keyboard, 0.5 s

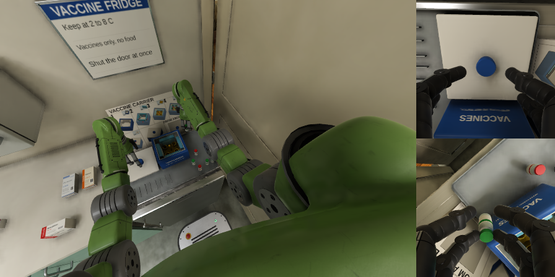R -116 650 535, -1 100 1, -18 1 -98, 20, tips 18 -18 146, 18 18 147, -18 16 150, -18 -15 149. L -406 691 349, 0 100 0, -43 0 90, 47, tips 18 31 147, 18 -32 147, -18 -69 147, -18 51 147. Base. Camera 1660, 0 83 56, 100 0 0

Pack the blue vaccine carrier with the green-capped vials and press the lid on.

R> a88 r10 s60 e6 x1 L> x1
